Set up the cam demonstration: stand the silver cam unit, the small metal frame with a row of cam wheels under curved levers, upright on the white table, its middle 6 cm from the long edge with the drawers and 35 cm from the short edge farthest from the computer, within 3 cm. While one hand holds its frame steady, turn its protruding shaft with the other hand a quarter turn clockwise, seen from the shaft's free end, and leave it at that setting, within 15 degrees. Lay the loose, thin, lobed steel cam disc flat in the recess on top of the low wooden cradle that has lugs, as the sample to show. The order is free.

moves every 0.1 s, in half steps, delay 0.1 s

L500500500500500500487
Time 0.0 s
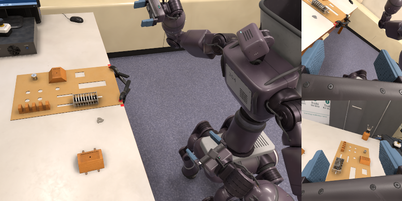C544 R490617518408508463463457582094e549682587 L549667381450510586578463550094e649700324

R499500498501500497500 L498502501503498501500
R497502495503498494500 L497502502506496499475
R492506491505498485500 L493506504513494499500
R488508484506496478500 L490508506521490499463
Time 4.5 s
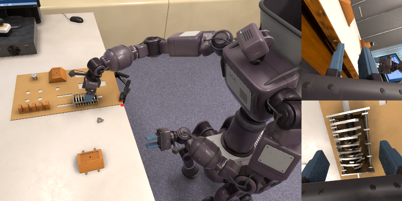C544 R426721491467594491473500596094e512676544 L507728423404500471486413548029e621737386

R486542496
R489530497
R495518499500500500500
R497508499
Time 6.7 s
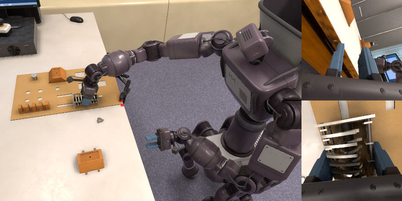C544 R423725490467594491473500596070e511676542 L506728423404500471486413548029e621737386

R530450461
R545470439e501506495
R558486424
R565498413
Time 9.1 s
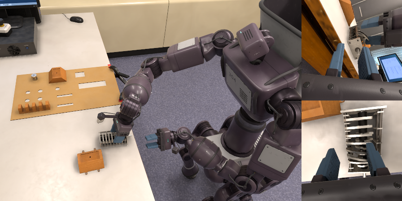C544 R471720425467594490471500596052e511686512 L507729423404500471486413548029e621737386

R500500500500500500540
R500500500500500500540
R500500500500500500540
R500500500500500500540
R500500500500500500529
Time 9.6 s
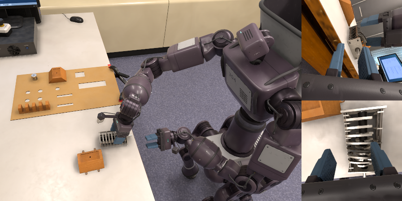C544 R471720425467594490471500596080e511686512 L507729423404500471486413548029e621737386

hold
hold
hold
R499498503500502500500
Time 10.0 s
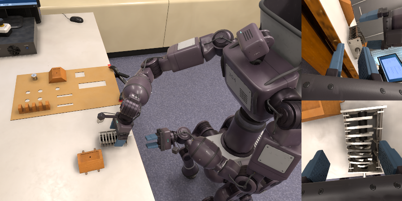C544 R471720425467594490471500596094e511686512 L507729423404500471486413548029e621737386

R496496514500506500500
R494492522500510500500
R493492527500512500500
R494492525500510500500
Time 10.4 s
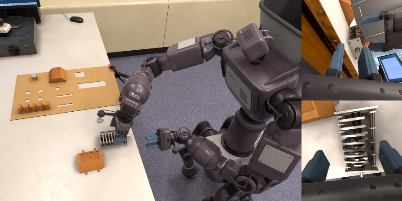C544 R471719428467594492477500597094e511685514 L507729423404500471486413548029e621737386

hold
hold
hold
R497506499 L500500500
R494514501500502500500
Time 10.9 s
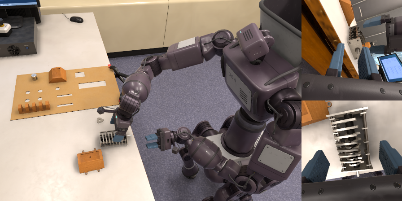C544 R470718430467594493479500598094e511685515 L507729423404500471486413548029e621737386

R490528499
R486538496
R486542496
R487538498
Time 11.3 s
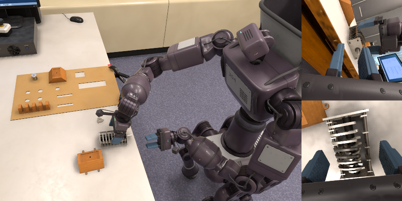C544 R468725430467594493480500598094e512688514 L507729423404500471486413548029e621737386

R490526499
R495516499
hold
R500504500
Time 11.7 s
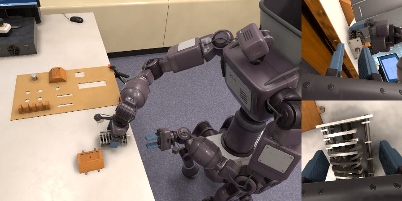C544 R466730429467594493480500598094e513689513 L507729423404500471486413548029e621737386

hold
R500500500500500500460
R500500500500500500460
R500500500500500500460
hold
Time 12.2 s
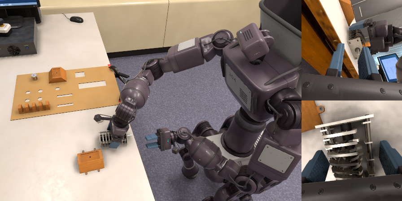C544 R466730429467594493480500598094e513689513 L507729423404500471486413548029e621737386

R500500500500500500463
hold
hold
hold
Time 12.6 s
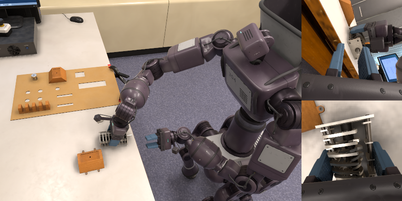C544 R466730429467594493480500598070e513689513 L507729423404500471486413548029e621737386

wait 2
R503494501
R506488499
R516476491
R524466481
R535466468500496500500
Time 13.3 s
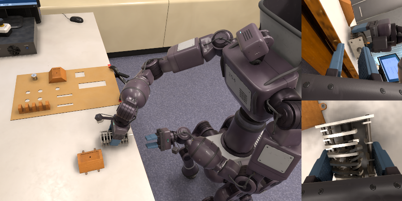C544 R469726428466594493480500598070e512688513 L507728423404500471486413548029e621737386

R539476456500492500500
R539488447500490500500
R534496447500490500500
R524500458500492500500
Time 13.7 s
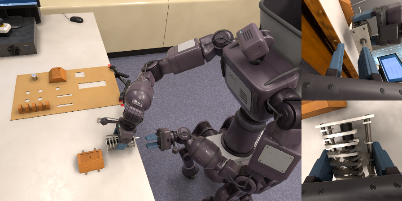C544 R476724418467594491474500597070e512688505 L507729423404500471486413548029e621737386

R516498472500494500500
R507496489
hold
R500498500
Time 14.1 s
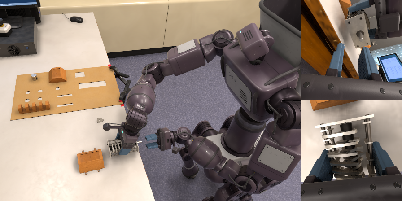C544 R478724414467594490471500596070e513688502 L507729423404500471486413548029e621737386

hold
R502498499
R503504501
R500512500
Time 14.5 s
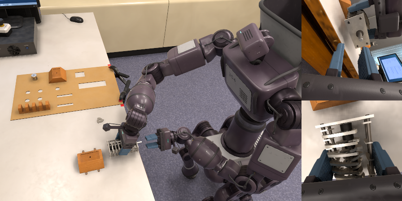C544 R478725414467594490471500596070e513688502 L507729423404500471486413548029e621737386

R500522500
R500524500
R500520500
R500510500
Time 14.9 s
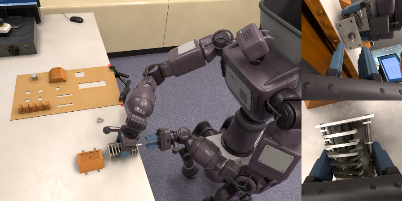C544 R478730414467594490471500596070e514690502 L507729423404500471486413548029e621737386

hold
hold
R501502502500500500506 L491502493500500500496
R501500502 L478502487500500500493
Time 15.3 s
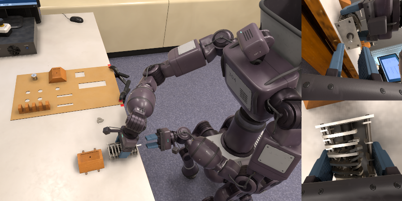C544 R478730414467594490471500596070e514690502 L506729423404500471486413548029e621737386

L466502481
L461500481
L468500484
L477498493
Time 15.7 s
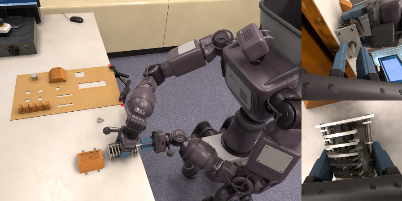C544 R478730414467594490471500596070e514690502 L499729419404500471486413548022e615736385

L489500497
hold
L500498500
L500498500500500500478
hold
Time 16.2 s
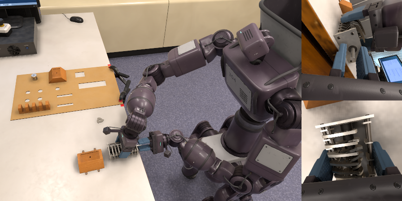C544 R478730414467594490471500596070e514690502 L497729419404500471486413548022e614736385

hold
hold
hold
hold
hold
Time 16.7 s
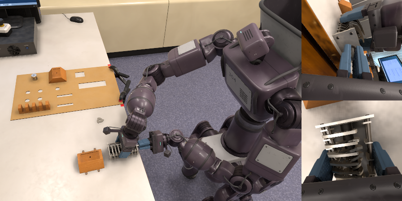C544 R478730414467594490472500596070e514690502 L497729419404500471486413548008e614736385

hold
L500502500481500495500
L500502500458500488500
L500502500432500480500
L500502500413500475500e475486461
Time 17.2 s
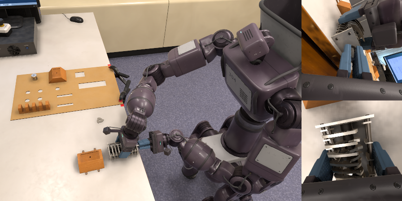C544 R478730414467594491472500596070e514690502 L497729419404500471481425563008e612735382

L500502500401500470500
L500502500396500469500
L500502500395500467500
L500502500395500467500
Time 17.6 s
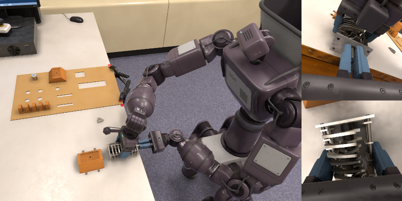C544 R478730414467594490471500596070e514690502 L498729419404500471471490595008e606731374

L500502500397500468500e463476461
L500502500401500470500
L500502500410500474500
L500502500424500477500
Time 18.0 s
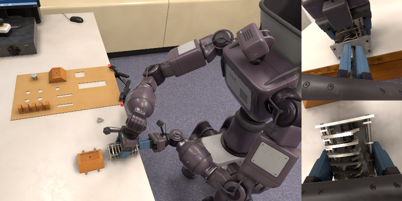C544 R478730414467594491472500596070e514690502 L498729419404500471477562575008e599727367

L500502500445500481500
L498502501465500488500
L498502501483500494500
hold
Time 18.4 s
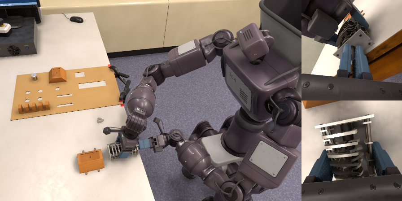C544 R478730414467594491472500596070e514690502 L498729419404500471485586548008e596725365

hold
L500502500495500499500
L500502500489500497500
L500504500492500498500
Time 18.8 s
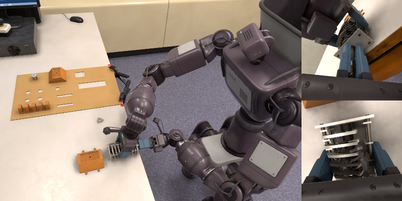C544 R478730414467594491472500596070e514690502 L498729419404500471486588544008e596724365

hold
hold
L500502500500500500524
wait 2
L500504500502500499500
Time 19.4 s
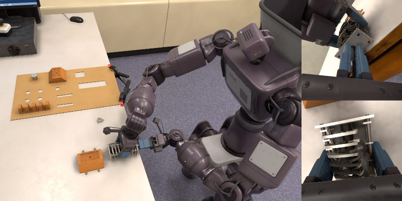C544 R478730414467594491472500596070e514690502 L498729419404499471487590542008e596724365

hold
L498498501
R500502500500500500524 L505498501503500501500
L516498504506500503500
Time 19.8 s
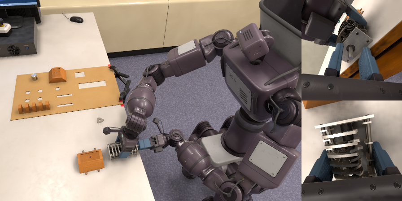C544 R478730414467594490471500596070e514690502 L497729419404500471487590542032e596724365

L534500510512500505520
L552500518517500506500
L563492521523500507540
L568482520526500508537
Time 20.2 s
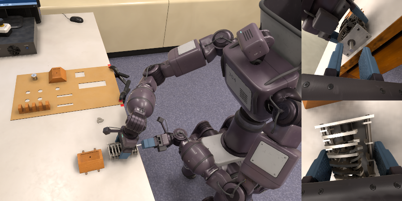C544 R478730414467594490471500596092e514690502 L506729422404500471485585551046e603728365

L559476517525500506500e536512502
L542480512519500505500
L523486507512500505500
hold
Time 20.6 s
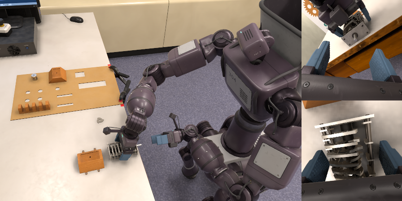C544 R478730414467594490471500596094e514690502 L517725425404500471481575564075e609730366

hold
L500500500
L500500500
R503494501
R505488501
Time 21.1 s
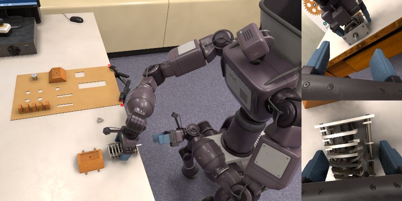C544 R478730414467594490471500596094e514690502 L517724425404500471481574564075e609730366

R509472504
R516452504
R519432509500498500479
R518424515500496500500
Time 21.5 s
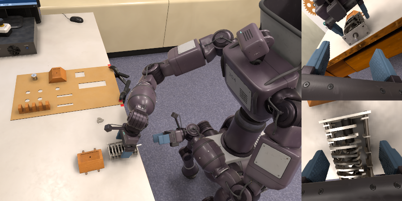C544 R481723415467594490471500596094e512687504 L517724425404500471481574564075e609730366

R503430528500490500464
R484450544502482499500
R461472560502474499500
R444492570501466497500
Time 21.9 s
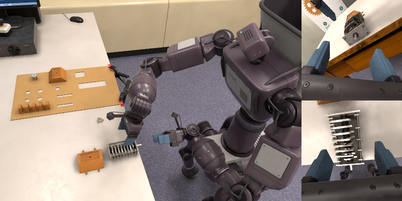C544 R480710422468594488462499593064e509682513 L517724425404500471481574564075e609730366

R435506575501462497500
R431512576501462497500
R431518576502462499500
R431524576502462499500
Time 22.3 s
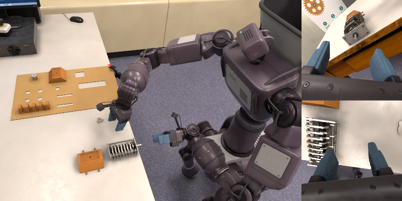C544 R467711438475595481439500579058e509678528 L517724425404500471481574564075e609730366

R433532575502464499500
R434536569502466499500e508502533
R443540557502470499500
R457546541502476499500
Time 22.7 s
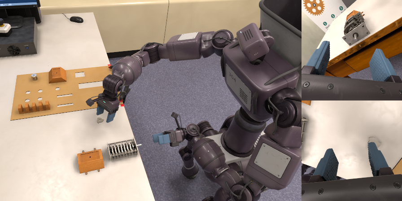C544 R453718453481595476421500561058e510678535 L517724425404500471481574564075e609730366

R470540524500486500500
R485530506500494500500
R495516499
hold
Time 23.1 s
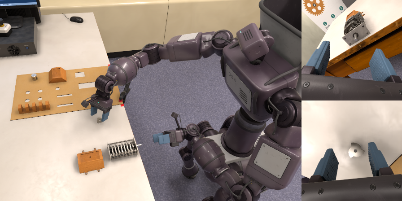C544 R448725457484595475415500553058e510679534 L517724425404500471481574564075e609730366

R500502500
hold
hold
hold
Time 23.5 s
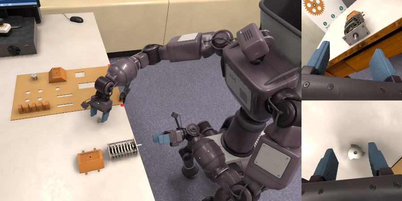C544 R448726457484595475415500553058e511679534 L517724425404500471481574564075e609730366

R500496500 L500498500
R500494500 L500496500
R500494500e492510510 L500496500e494516497
R500496500e483522515 L500498500e489532497
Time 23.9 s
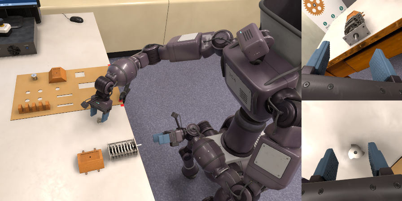C544 R448725457484595475415500553058e510680535 L518723425404500471480574564075e609730366

R497502499500498500500e476530519 Le487544498
Re474528520 L497494499499500503500e483546498
R500492500e473530518 L500494500e484548500
R500500500e477532516 Le485548502
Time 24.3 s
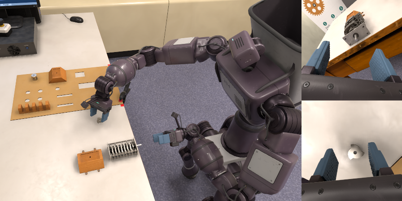C544 R448725457484595474415500553058e505686539 L518724425404500471481574564075e606740365

Re479528512 L499502498500500500500e488544503
R500500500e483522507 Le490534503
R502500499e489514504 L500500500
R500502500 L500502500
